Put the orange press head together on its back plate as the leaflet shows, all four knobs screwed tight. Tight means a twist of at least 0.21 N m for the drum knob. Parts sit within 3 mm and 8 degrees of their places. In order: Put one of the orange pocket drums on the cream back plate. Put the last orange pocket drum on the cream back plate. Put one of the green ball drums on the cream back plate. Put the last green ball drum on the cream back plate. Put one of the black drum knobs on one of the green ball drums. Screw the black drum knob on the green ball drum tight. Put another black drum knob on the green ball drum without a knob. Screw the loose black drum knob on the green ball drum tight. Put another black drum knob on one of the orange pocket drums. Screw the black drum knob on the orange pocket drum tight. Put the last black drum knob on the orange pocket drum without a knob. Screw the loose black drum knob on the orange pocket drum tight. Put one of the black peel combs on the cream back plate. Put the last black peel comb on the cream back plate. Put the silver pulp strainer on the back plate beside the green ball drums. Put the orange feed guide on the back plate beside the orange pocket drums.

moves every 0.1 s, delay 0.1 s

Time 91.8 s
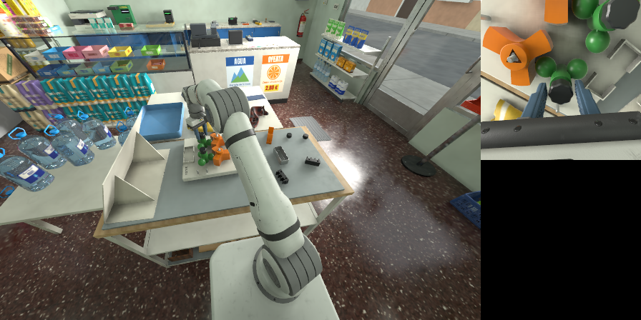C548 R449639418501600501442501418041e492553340

R500499500499439500500
R500499500499439500500
R500500500500440500500
R500500500500440500500
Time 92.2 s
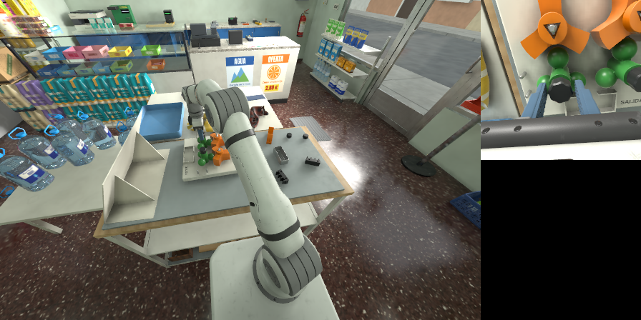C548 R449639418501600501526500404041e491554340

R500500499499439500500
R500499500499439500500
R500500500499439500500
R501500500499439500500
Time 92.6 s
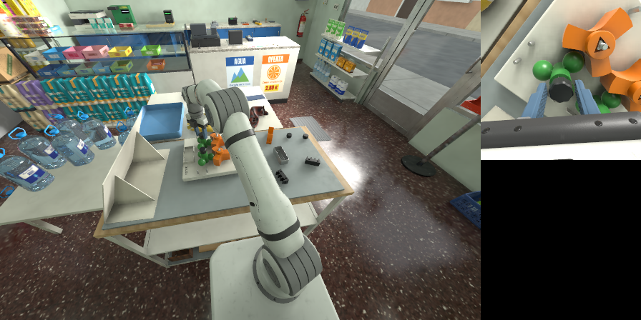C548 R449639418501600501591500459041e492554340

R501500500500439500500
R500500500500439500500
R500499499499439500500
R500499500499439500500
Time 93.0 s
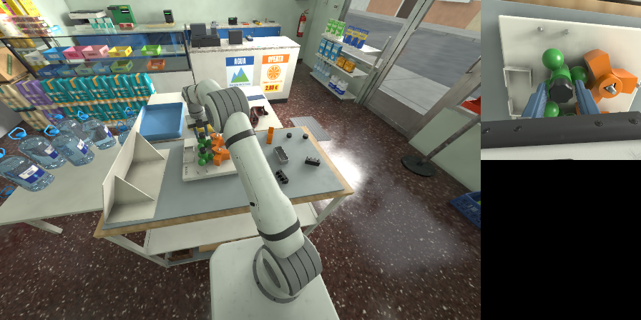C548 R449639418501600501589499546041e492553340

R500500500500440500500
R500500500500440500500
R500500499500439500500
R500500500499439500500
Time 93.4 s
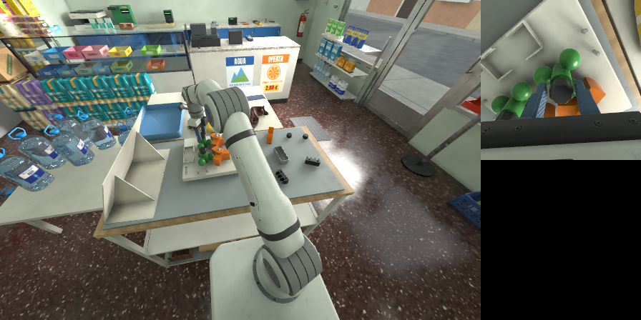C548 R449639418501600501521499598041e492553340

R500500500499439500500
R500500500500439500500
R500500499500439500500
R500499500500439500500
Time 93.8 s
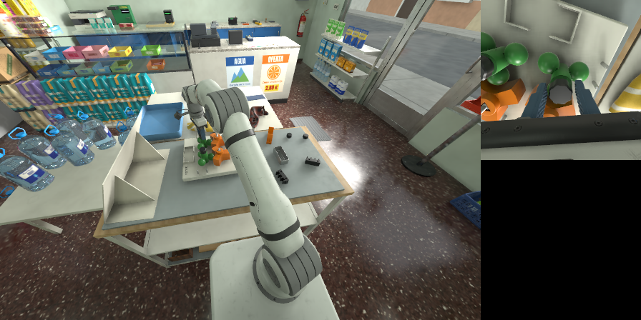C548 R449639418501600501437500578041e492554340

R500499500500445500500
R500500500500460500500
R500499500500476500477
R500500500500489500500
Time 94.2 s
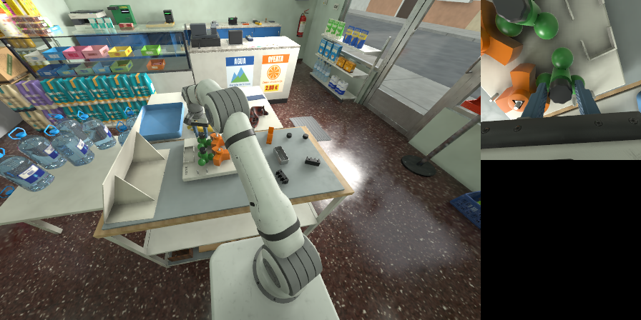C548 R449639418501600501401501512041e492553340

hold
hold
hold
hold
